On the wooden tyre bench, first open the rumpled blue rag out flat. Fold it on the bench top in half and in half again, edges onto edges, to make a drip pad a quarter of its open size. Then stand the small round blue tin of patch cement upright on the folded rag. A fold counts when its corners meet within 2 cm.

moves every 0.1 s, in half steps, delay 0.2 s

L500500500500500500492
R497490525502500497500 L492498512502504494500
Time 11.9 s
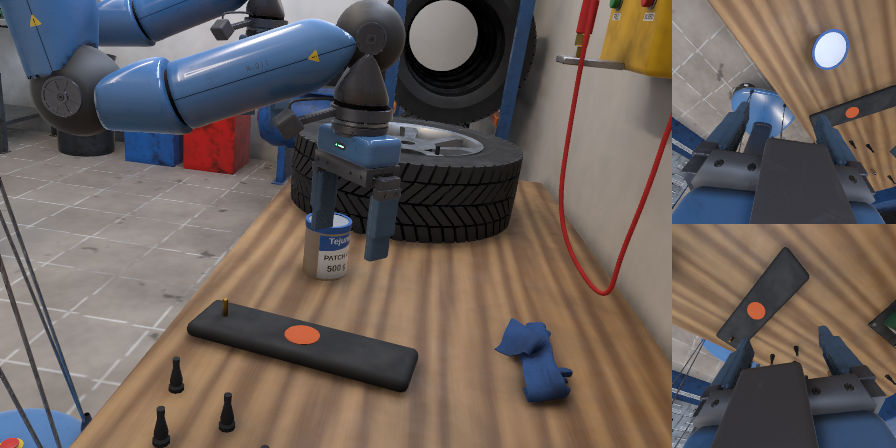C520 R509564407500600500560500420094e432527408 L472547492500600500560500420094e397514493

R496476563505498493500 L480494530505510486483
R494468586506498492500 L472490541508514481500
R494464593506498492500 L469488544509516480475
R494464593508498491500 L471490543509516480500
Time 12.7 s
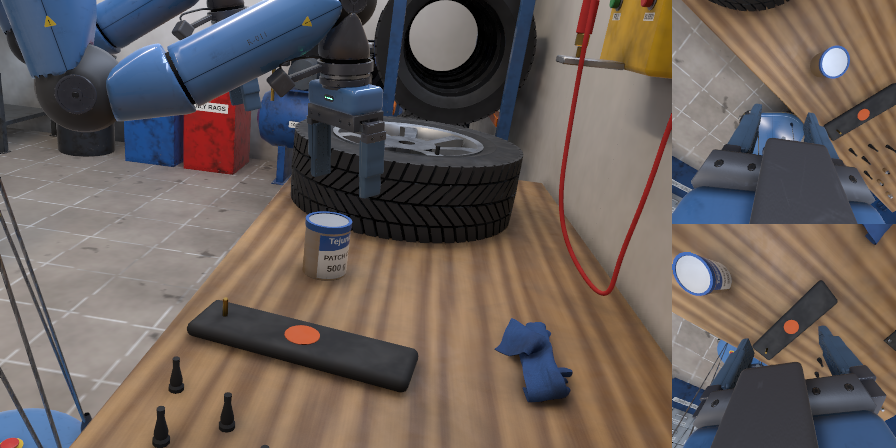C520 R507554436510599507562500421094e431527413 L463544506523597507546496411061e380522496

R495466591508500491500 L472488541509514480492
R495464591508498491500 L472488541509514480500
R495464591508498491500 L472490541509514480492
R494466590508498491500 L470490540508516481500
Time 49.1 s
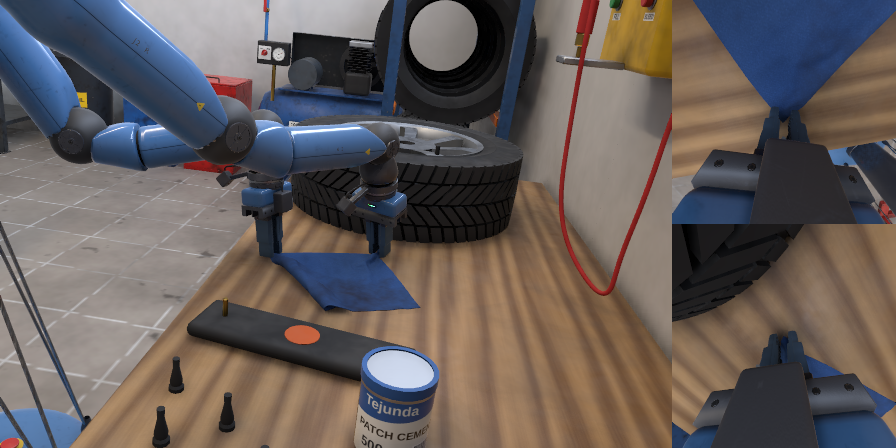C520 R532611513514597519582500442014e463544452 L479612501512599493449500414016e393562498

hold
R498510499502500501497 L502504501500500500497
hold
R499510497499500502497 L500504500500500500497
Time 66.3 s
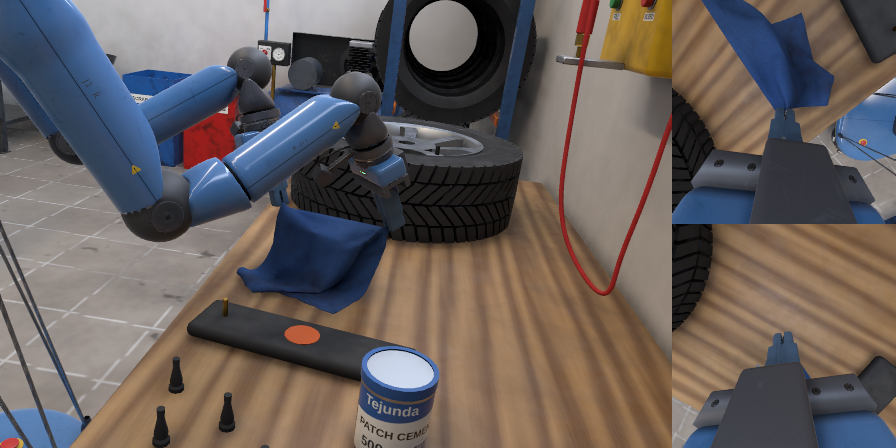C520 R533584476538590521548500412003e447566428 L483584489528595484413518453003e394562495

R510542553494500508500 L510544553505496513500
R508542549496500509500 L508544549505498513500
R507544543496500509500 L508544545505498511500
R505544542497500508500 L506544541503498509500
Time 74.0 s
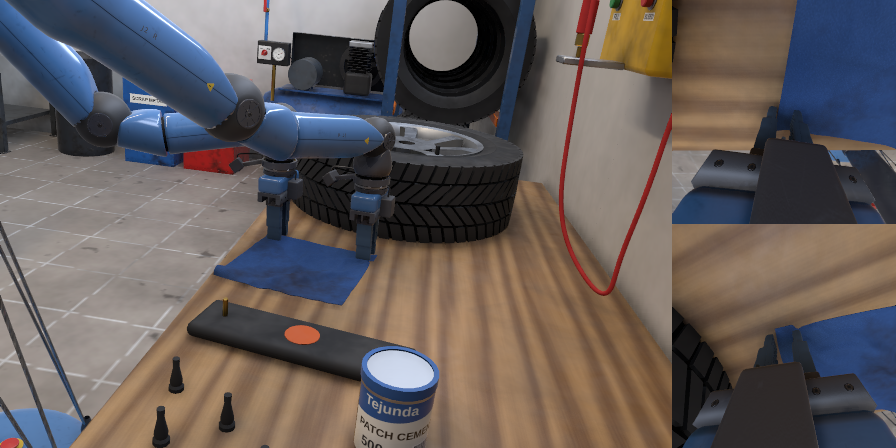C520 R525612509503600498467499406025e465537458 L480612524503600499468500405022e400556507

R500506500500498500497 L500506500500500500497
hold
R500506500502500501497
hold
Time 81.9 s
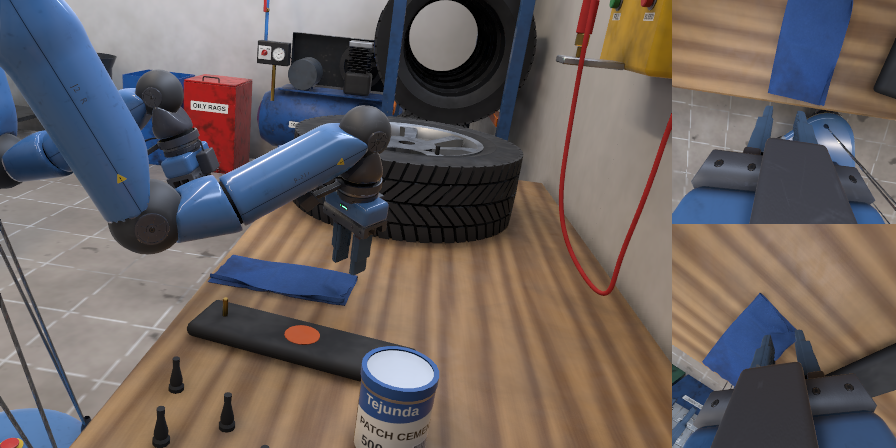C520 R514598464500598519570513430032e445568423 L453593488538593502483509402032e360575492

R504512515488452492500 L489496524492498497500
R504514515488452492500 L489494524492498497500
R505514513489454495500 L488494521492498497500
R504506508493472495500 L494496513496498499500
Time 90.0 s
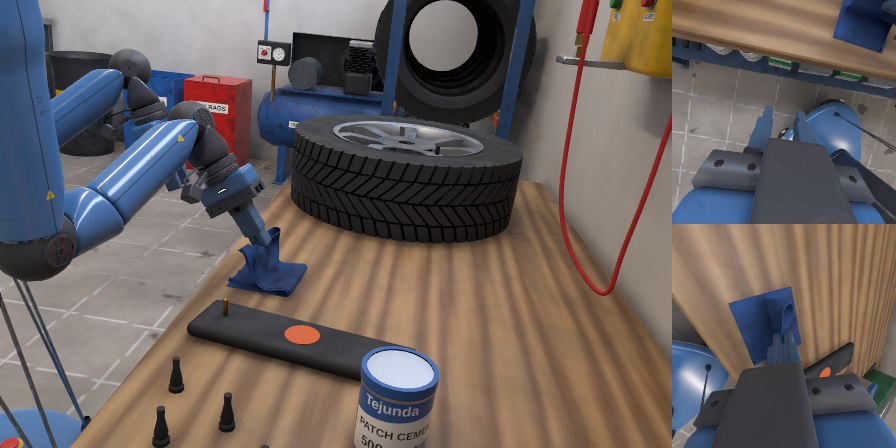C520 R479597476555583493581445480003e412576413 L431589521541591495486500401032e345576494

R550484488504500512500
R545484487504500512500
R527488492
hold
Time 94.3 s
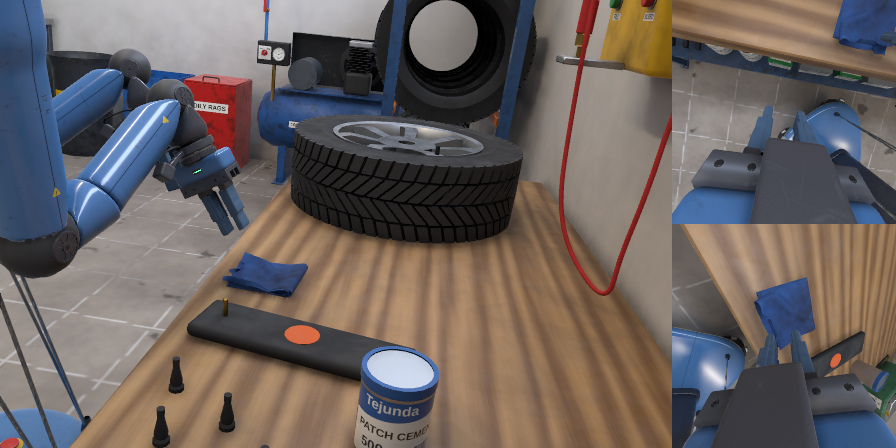C520 R466593479549587492582451471025e413576416 L431589521541591495486500401032e345576494

R518514495529566503500
R518514495529566503509
R519514496528566502500
R518514498528566502510
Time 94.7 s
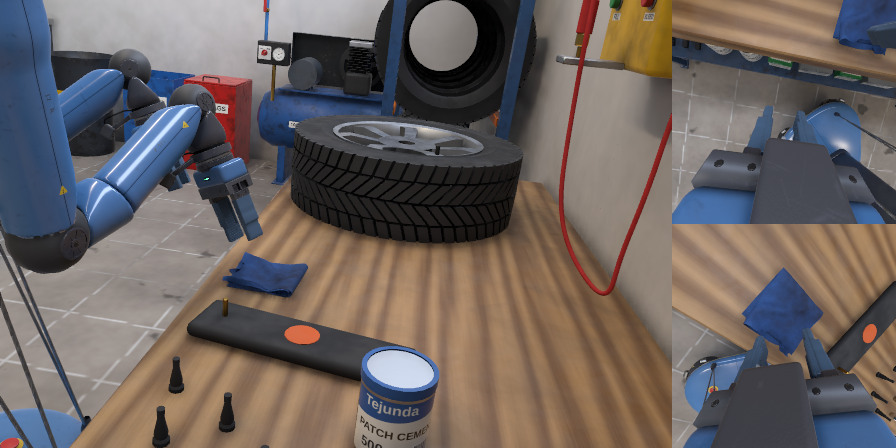C520 R470596478541590489557465426052e415575419 L431589521541591495486500401032e345576494

R518514498529566503500
R518516498528564505507
R513518499524558507500
R502522501522550510500
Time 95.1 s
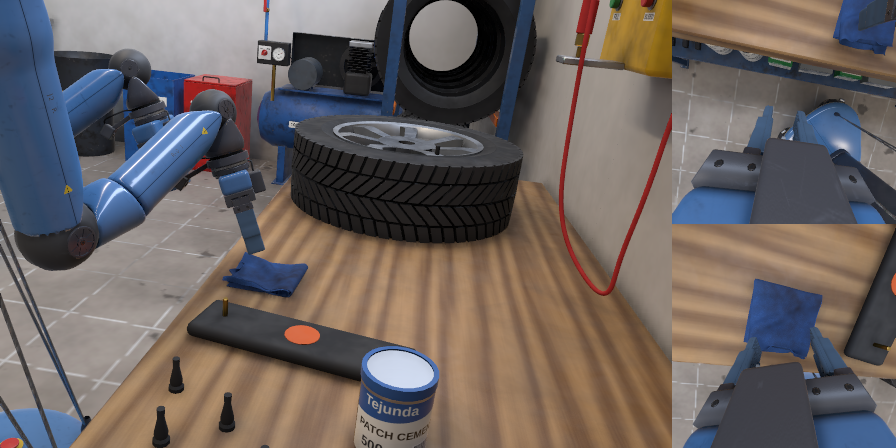C520 R474599477533594490513485402072e417575420 L431589521541591495486500401032e345576494

R482534505515530520500
R465544508510510528500
R471538507506500523500
R483528503504500515500
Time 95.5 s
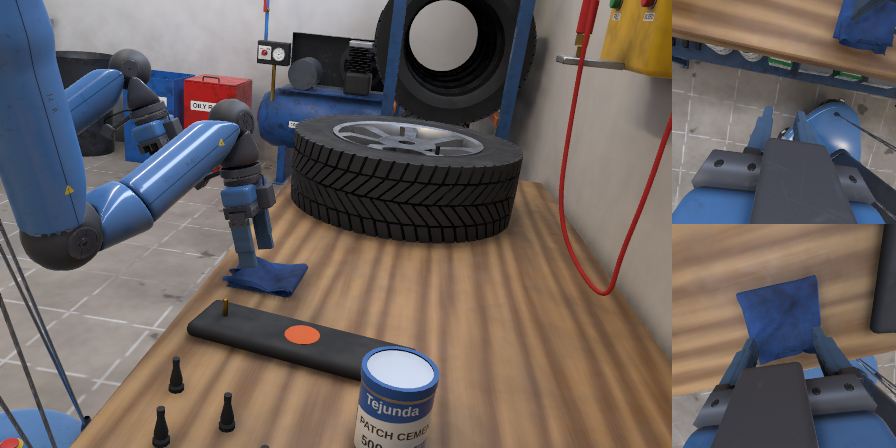C520 R475605478521598495478499402079e418575420 L431589521541591495486500401032e345576494

R492516502
hold
hold
hold
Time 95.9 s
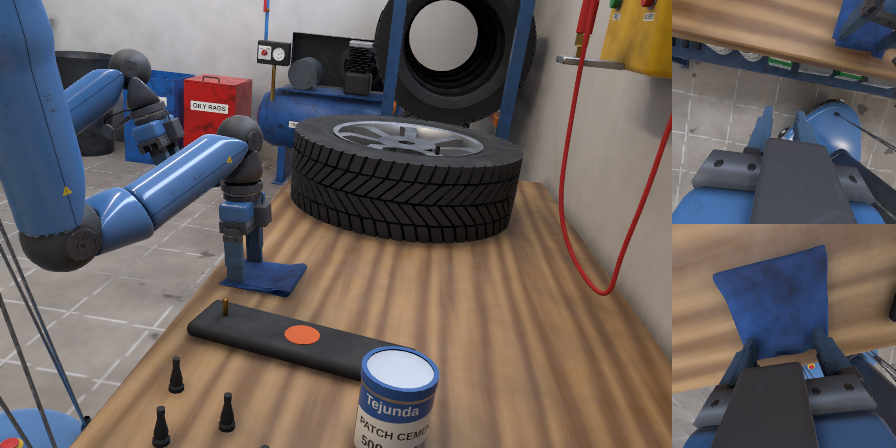C520 R470611479508600498477500403079e419575419 L431589521541591495486500401032e345576494

R505480496498498489500
R511458495494498477500
R515444496493500468500
R517444497492500465500
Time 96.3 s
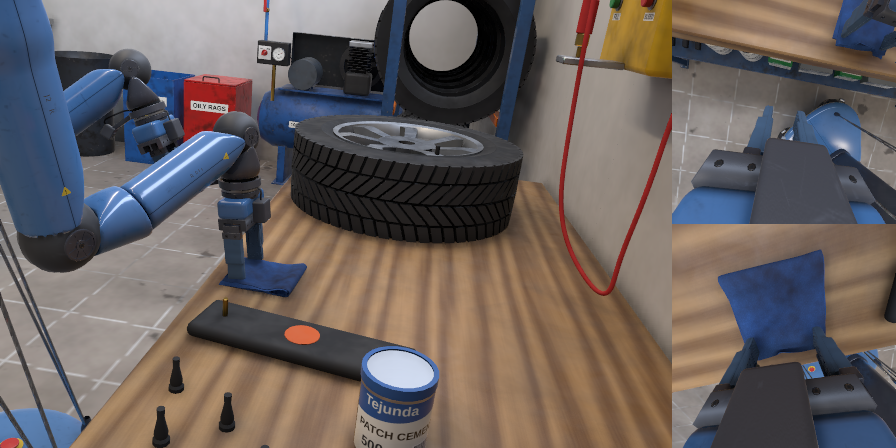C520 R471608478514599497478500402079e418575419 L431589521540591495486500401032e345576494

R511464498494500477500
R506488499
R503498499
hold
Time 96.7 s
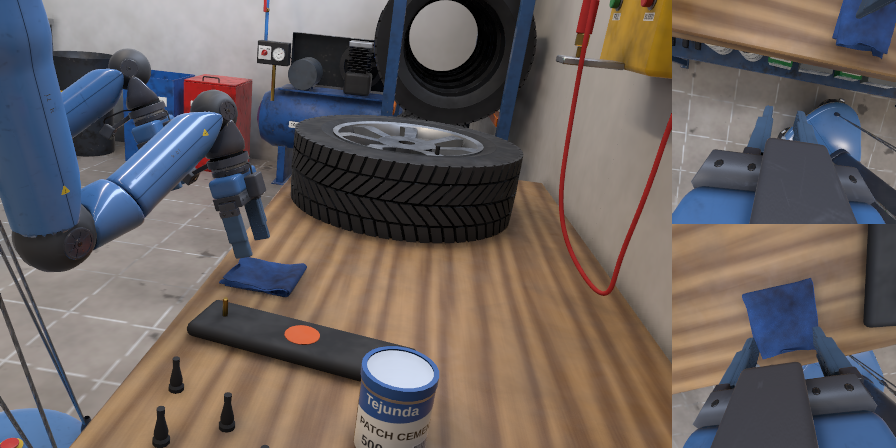C520 R473599478533594492478500402079e417575419 L431589521541591495486500401032e345576494

R505496493501500498504
R523482460499498494500
R546466422497494491507
R556458405498494489500
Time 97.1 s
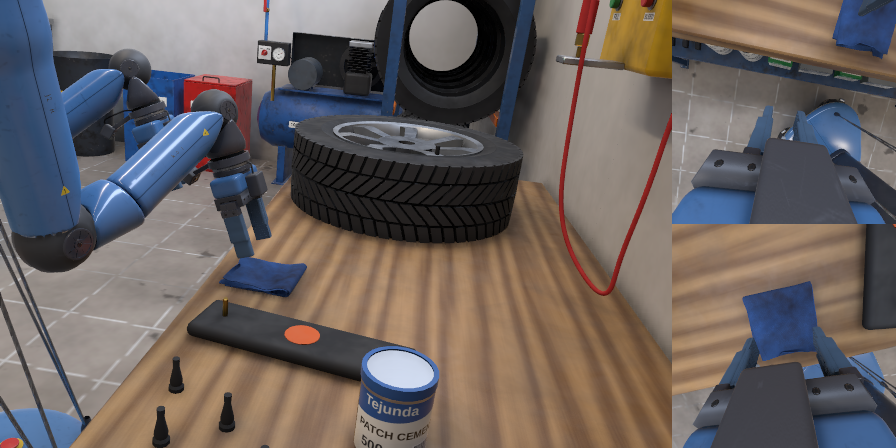C520 R475598476534594493478500402079e416575419 L431589521541591495486500401032e345576494

R557456403499494487504
R557456403498494489500
R557458403496494488503
R557462403496494488500
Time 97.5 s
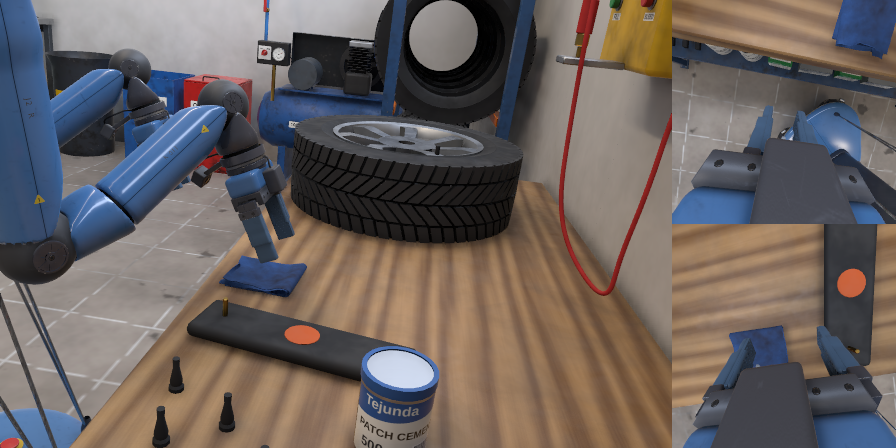C520 R487589456542591493483501402090e413576412 L431589521541591495486500401032e345576494

R555468402498494489500
R555474402498496492500
R555480399
R554488397
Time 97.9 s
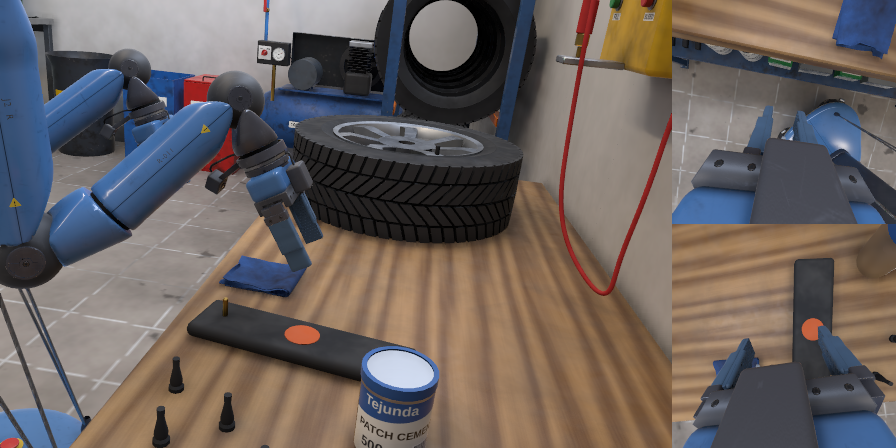C520 R499581434549587495487501401093e412576409 L431589521541591495486500401032e345576494

R553494395498500503500
R551498394499502504500
R549502393501502506500
R550504391501502506500
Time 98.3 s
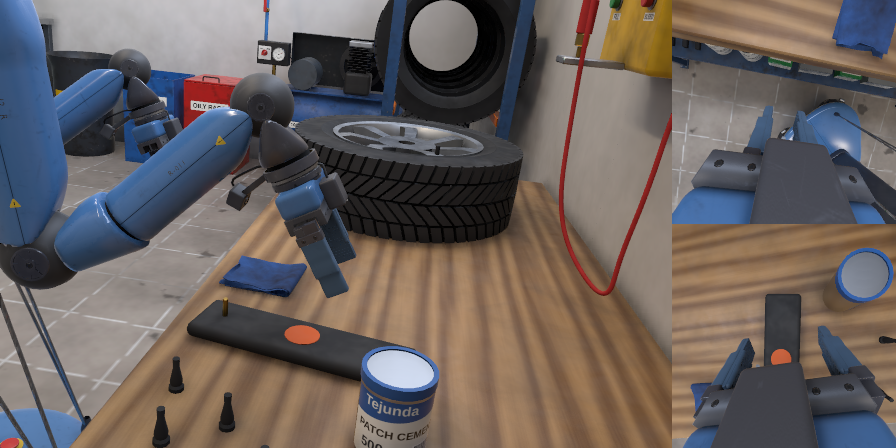C520 R511579412549587494488500401093e417576409 L431589521541591495486500401032e345576494

R551504394499502504500
R551504394499502504500
R546504401
R529502437499500502500
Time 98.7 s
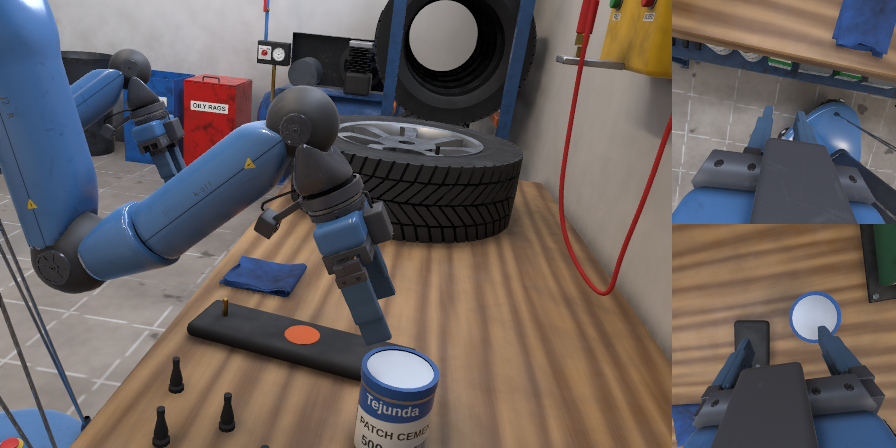C520 R521580388545589494487500401093e429574405 L431589521541591495486500401032e345576494

R509500480
hold
R499498502
R500504500
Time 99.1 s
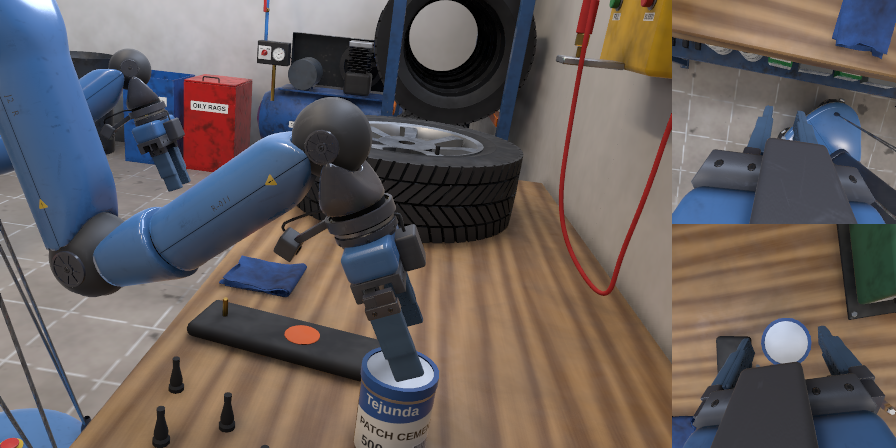C520 R527581377544590494487500401093e437572400 L431589521540591495486500401032e345576494

R506528499502502501500
R508552498
R506560499
R502558501
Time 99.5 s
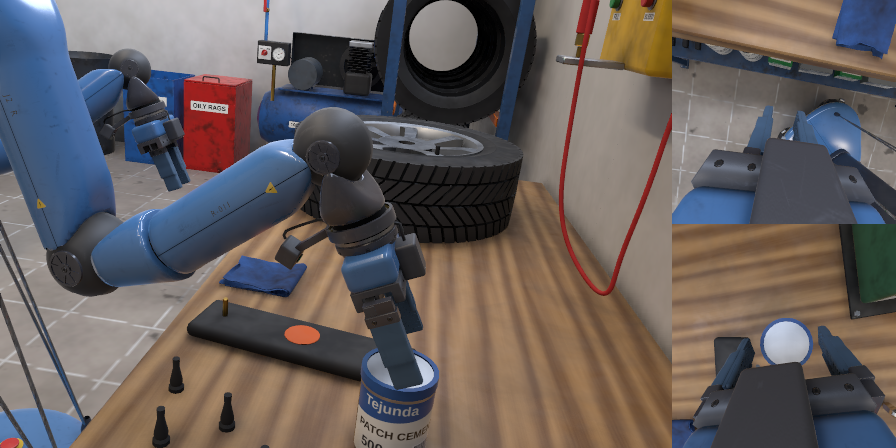C520 R527585377543590494486500401093e436572400 L431589521541591495486500401032e345576494

R499554502
R500548500
R498530499
R500510500
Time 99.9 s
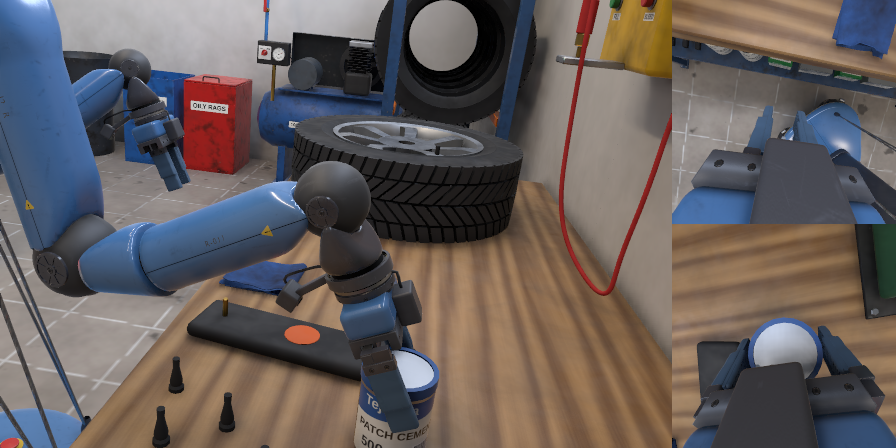C520 R528597377543590494486501401093e432573401 L431589521541591495486500401032e345576494

hold
R500498500500500500492
hold
hold
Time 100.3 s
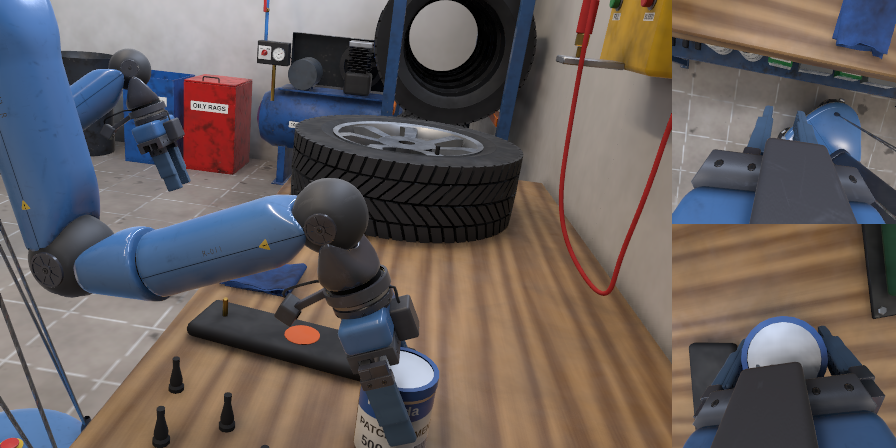C520 R528600377543590494486501401093e430574402 L431589521541591495486500401032e345576494

R500500500500500500492
hold
hold
R500500500500500500492
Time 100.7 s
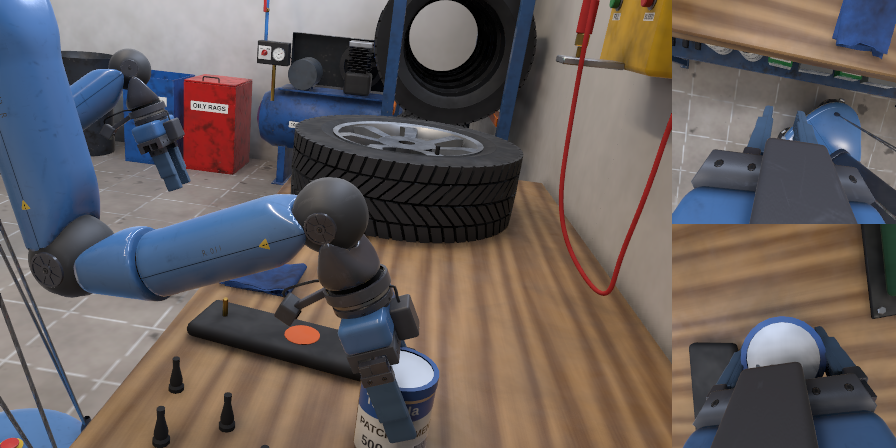C520 R528600377543590494486501401084e430574402 L431589521541591495486500401032e345576494

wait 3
R497468505
R495436511
R492426522498498499500
R483434535498496499500
R472454558498492499500
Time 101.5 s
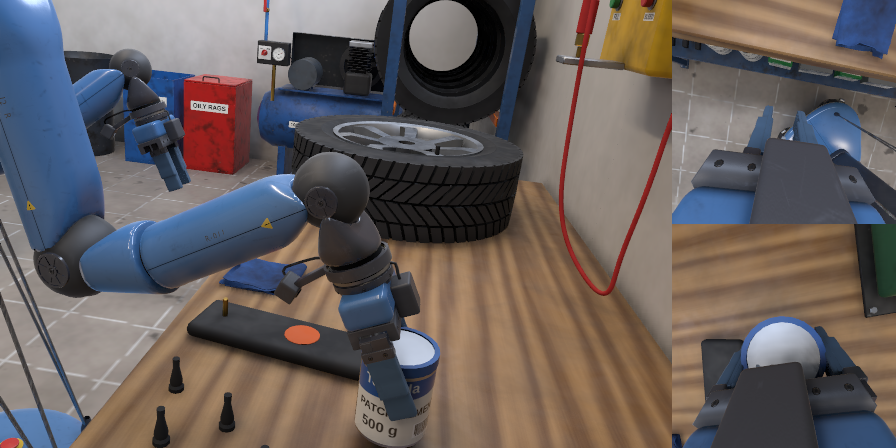C520 R527592379543590494486500401084e431573402 L431589521540591495486500401032e345576494

R463474579500488500500
R456488591500484500500
R454494599500482500500
R451498602501484498500
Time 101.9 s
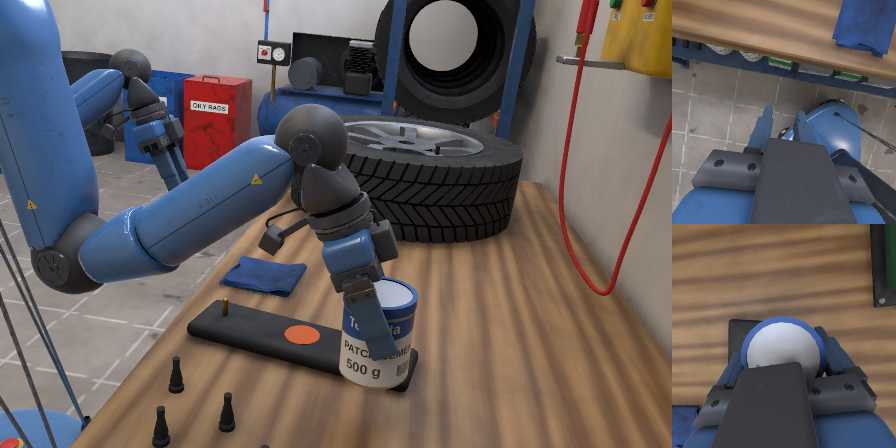C520 R520584393544590496493499400084e429574404 L431589521540591495486500401032e345576494

R452498601501484498500
R451496602500482500500
R453496604500482500500
R453498604502484501500
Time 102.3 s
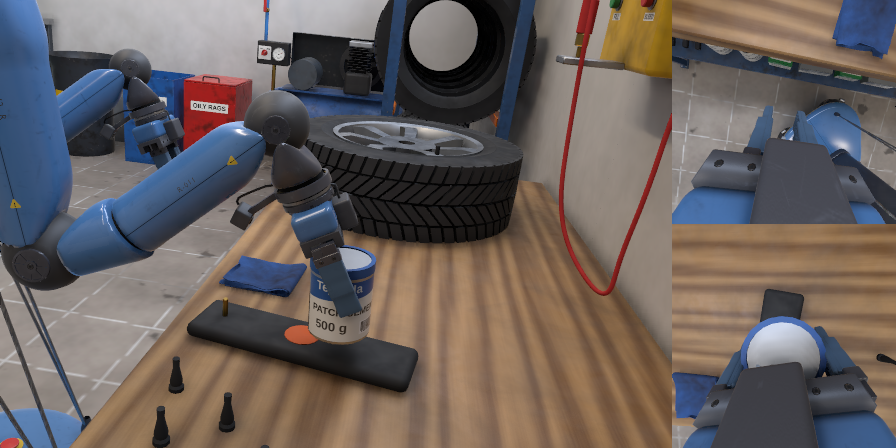C520 R510584415544590502506499400084e419576408 L431589521540591495486500401032e345576494

R451498602502484501500
R451496602501484498500
R451496602501484498500
R451498602502482501500
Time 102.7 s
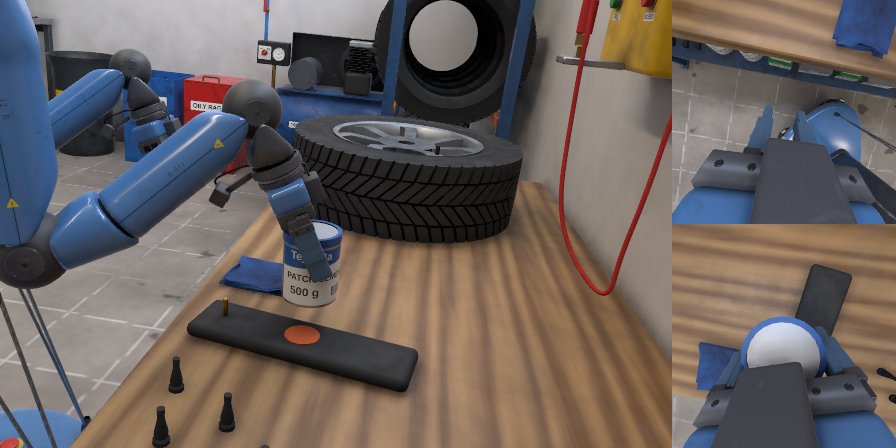C520 R501585435543590506516499401084e413576409 L431589521540591495486500401032e345576494

R453498604502482501500
R455498600501484498500
R454502595501484498500
R462512580502488501500
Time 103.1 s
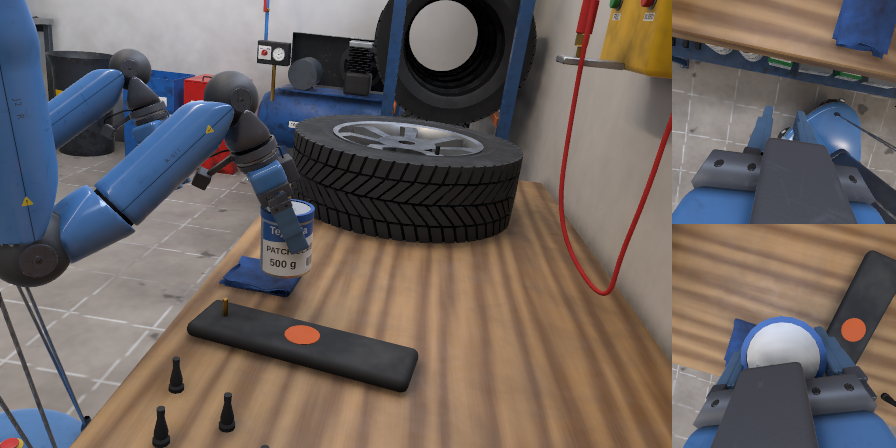C520 R489585460542590512530499405084e413576410 L431589521540591495486500401032e345576494

R471524560502492501500
R482538541
R487544525
R492528512
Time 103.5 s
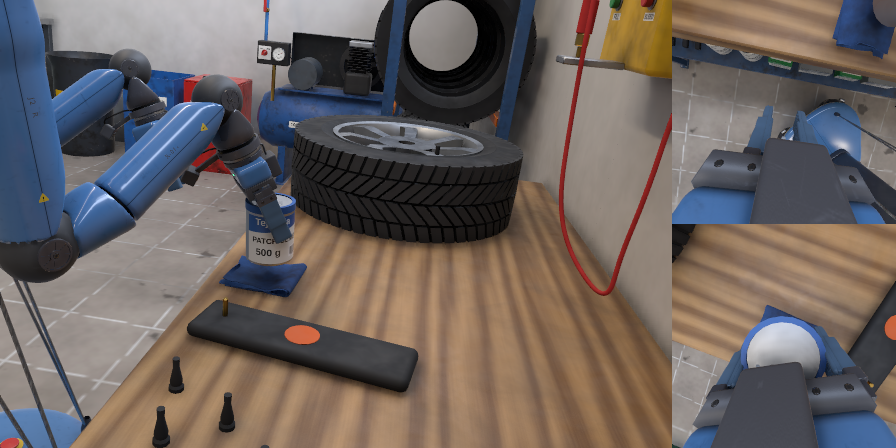C520 R482590475541590516537500407084e414576413 L431589521540591495486500401032e345576494

hold
R500496500
hold
hold
R500500500
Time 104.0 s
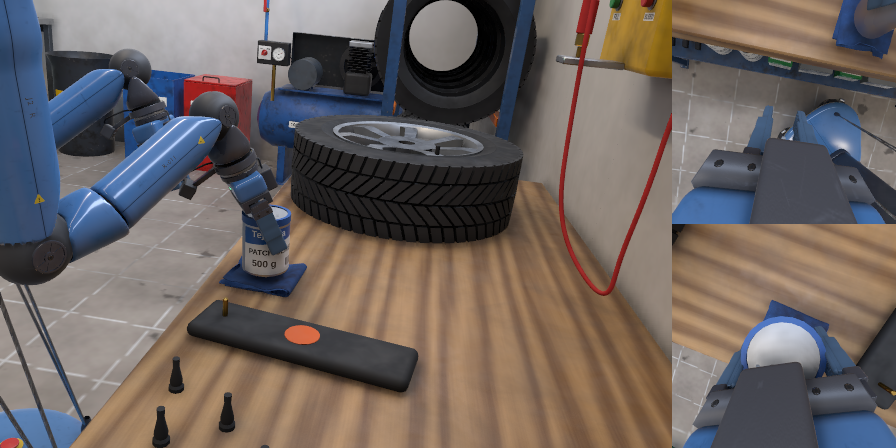C520 R481595478541590516537500407084e412576411 L431589521540591495486500401032e345576494

R502502501
R502504501
R502504501
R500504500
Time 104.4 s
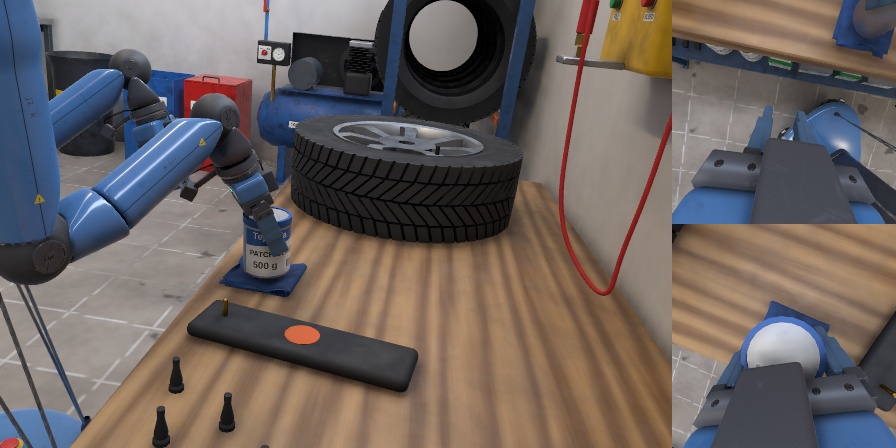C520 R481596478541590516537500407084e412576411 L431589521540591495486500401032e345576494

R500504500
R500504500
R500504500
R498504499
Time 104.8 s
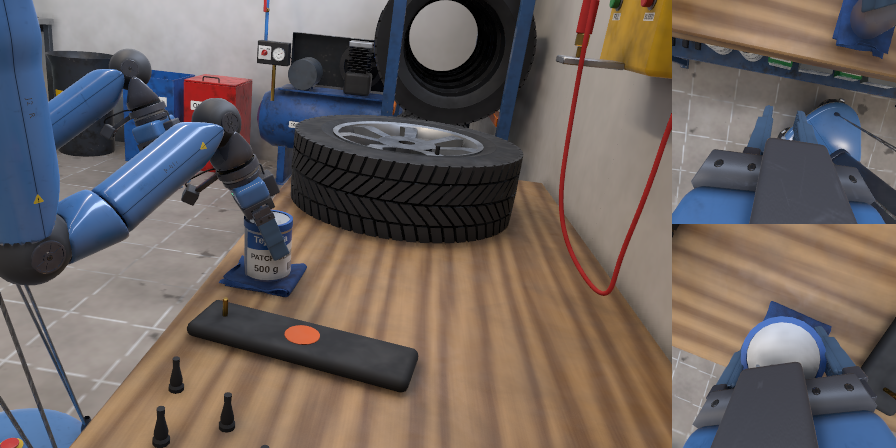C520 R482598478541590516537500407084e412576411 L431589521540591495486500401032e345576494

R498504499
R498504499
R498508499
R498496499
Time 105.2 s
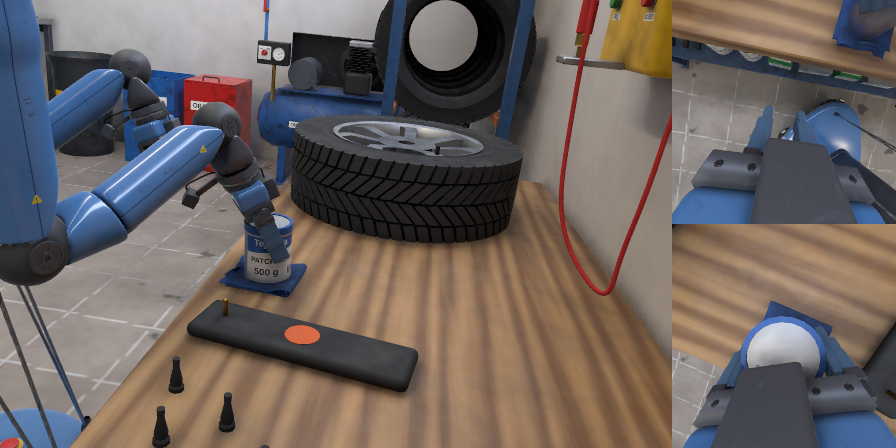C520 R482599478541590516537500407084e412576411 L431589521541591495486500401032e345576494

hold
hold
hold
hold
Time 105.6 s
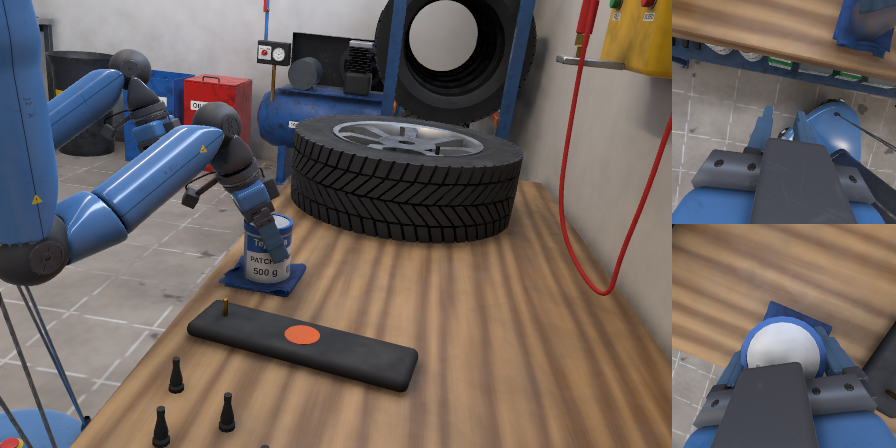C520 R482599478541590516537500407084e412576411 L431589521540591495486500401032e345576494

hold
R500500500500498500510
hold
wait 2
R498492499499500497500
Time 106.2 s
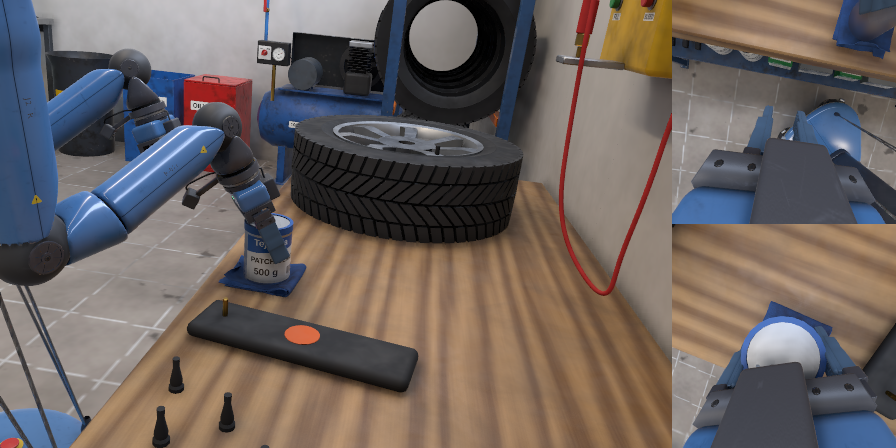C520 R482599478540590517538500407087e412576411 L431589521541591495486500401032e345576494

R492468497501500496500
R486442495503500492500
R486432493503500492500
R490434490503500492500
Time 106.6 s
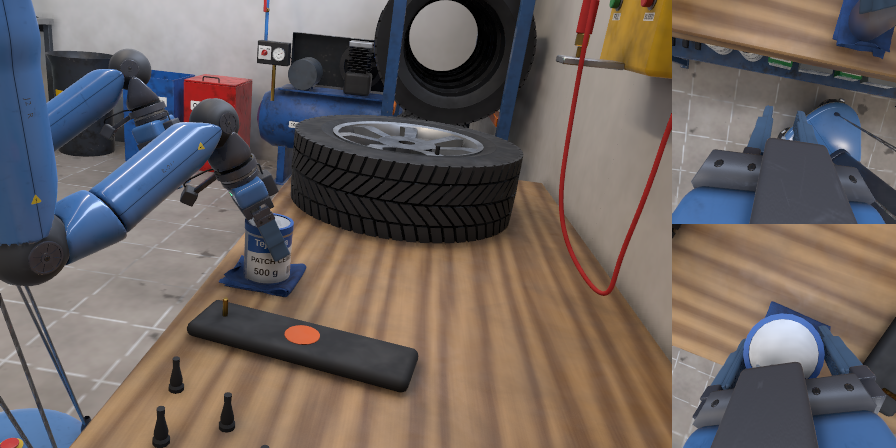C520 R481596478542589517538500408094e412576410 L431589521540591495486500401032e345576494

R502442480503502492500
R517456465
R539472444502504497500
R554484428502506497500
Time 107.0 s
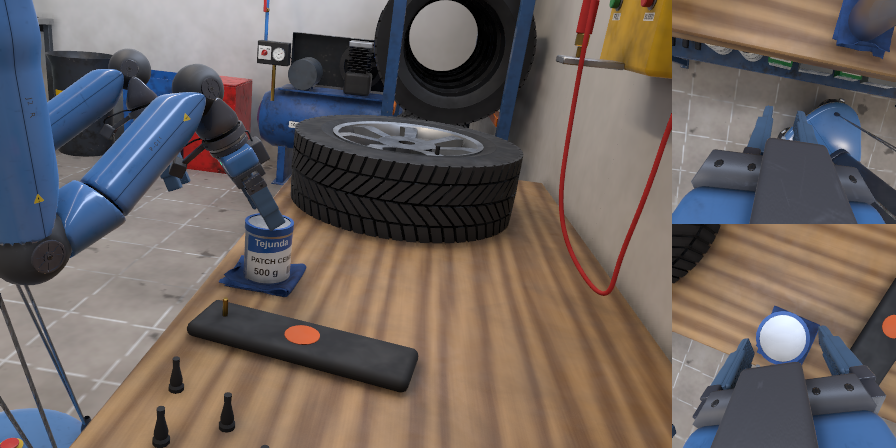C520 R479582475548586519538500407094e412576411 L431589521541591495486500401032e345576494

R561490423
R562490421499504497500
R562490421499506497500
R562490421499506497500
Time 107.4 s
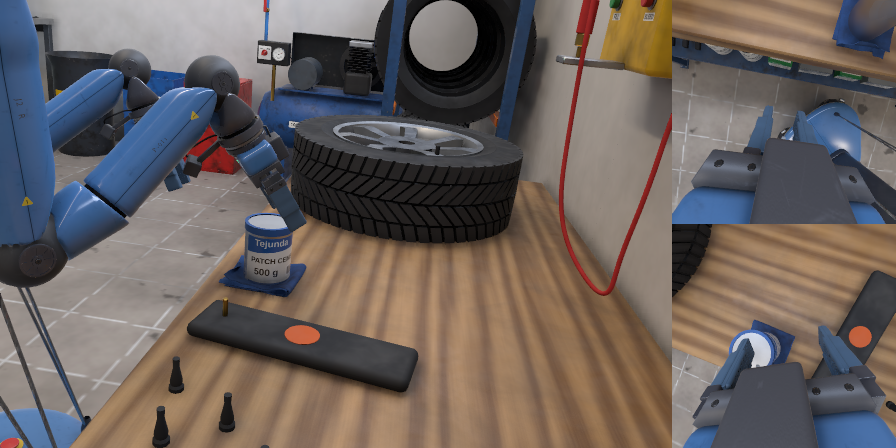C520 R490577461549585519535500406094e412576410 L431589521541591495486500401032e345576494

R562490421499506497500
R554492428499506497500
R532496457
hold
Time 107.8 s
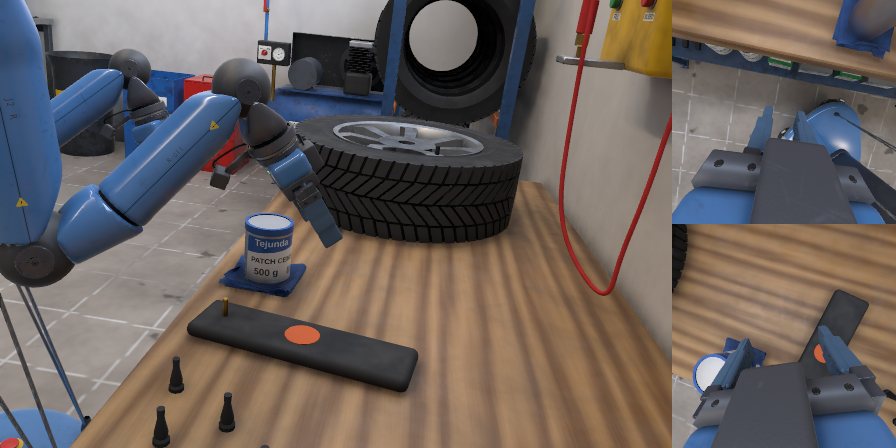C520 R503575443552584517532500405094e415576410 L431589521541591495486500401032e345576494

hold
R499498502
R494500508
R475502536499498504500
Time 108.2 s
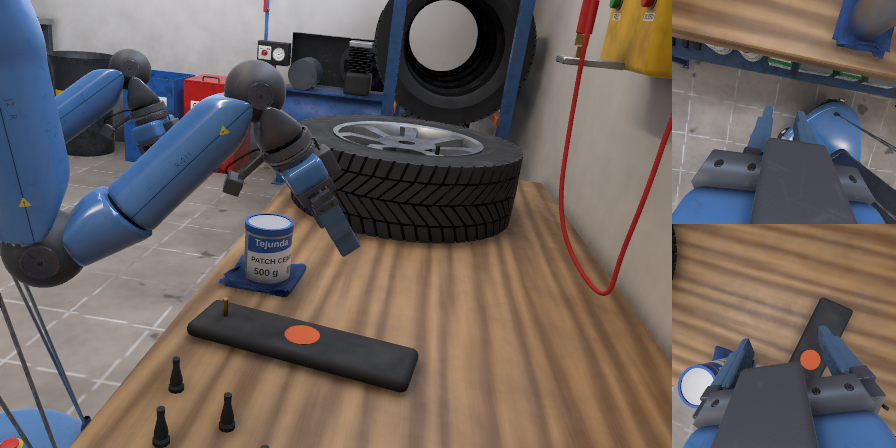C520 R508575438552584516530500405094e417576410 L431589521541591495486500401032e345576494

R456504564498496506500
R447504577498494506500
R444504578498494506500
R445504576498494506500
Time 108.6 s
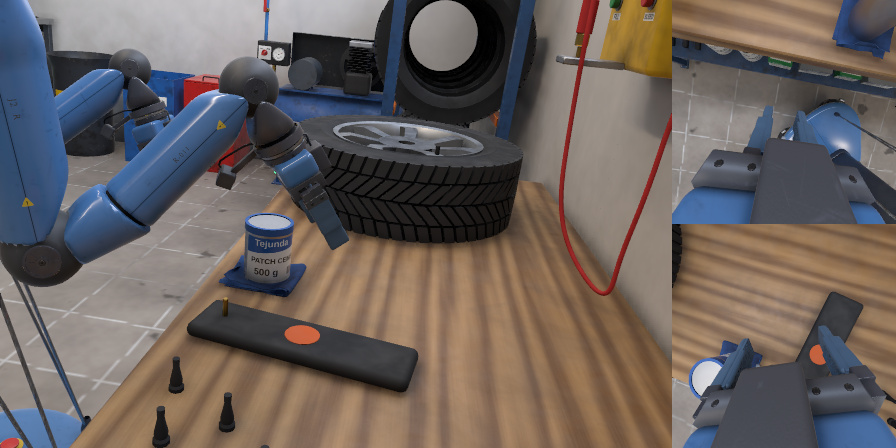C520 R503575445550585516531500405094e417576411 L431589521540591495486500401032e345576494

R448506576498494506500
R452510574498496506500
R455512569499496504500
R460514565
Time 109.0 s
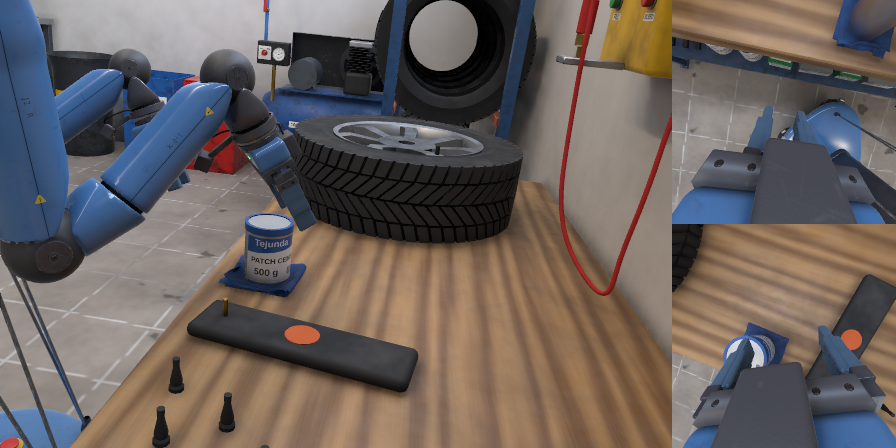C520 R490576462546587517535499407094e416576413 L431589521540591495486500401032e345576494

R465514558
R480508532
R494502508
hold
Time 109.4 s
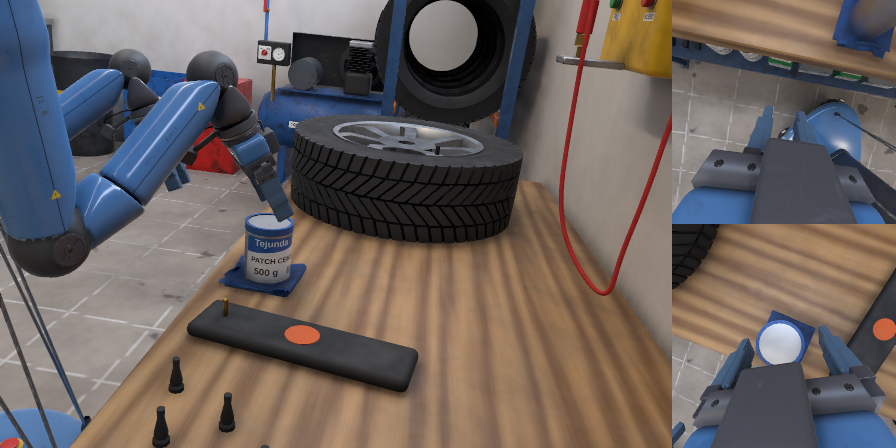C520 R482579477544588517537499407094e416576416 L431589521540591495486500401032e345576494

hold
R506526502
R509552504502498501500
R506560502
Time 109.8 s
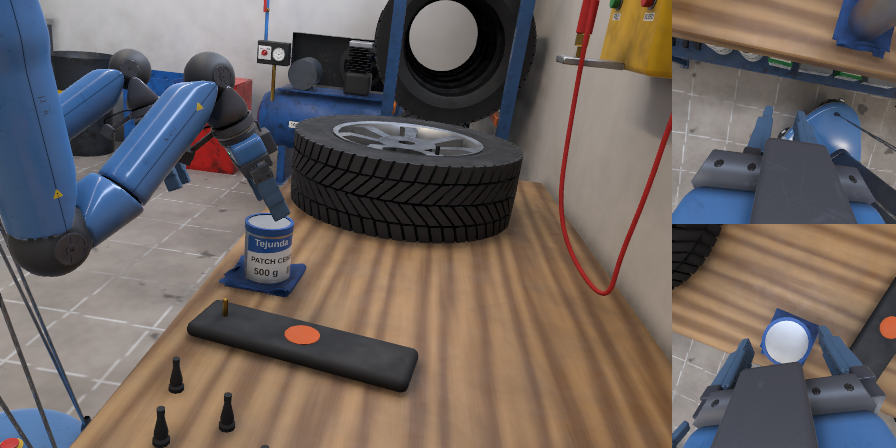C520 R481580478544588517537500407094e416576417 L431589521541591495486500401032e345576494

R501556498
R501554498
R500550500
R498530499
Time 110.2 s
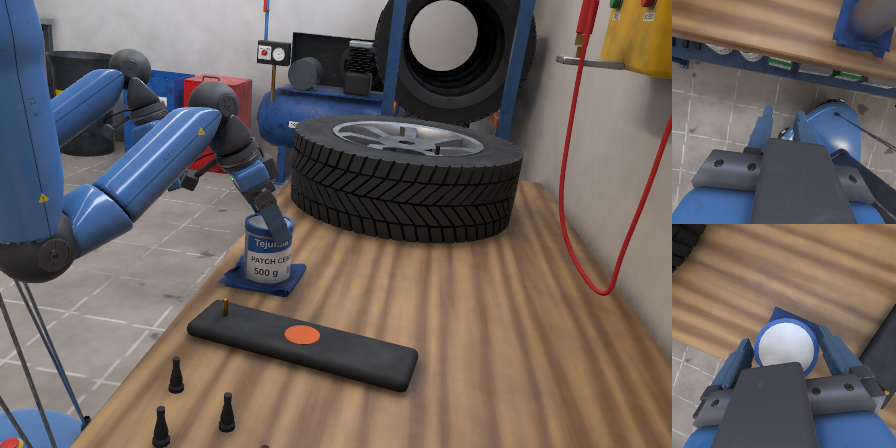C520 R482592478543588518538500407094e413576412 L431589521540591495486500401032e345576494

hold
hold
R500498500500500500492
hold
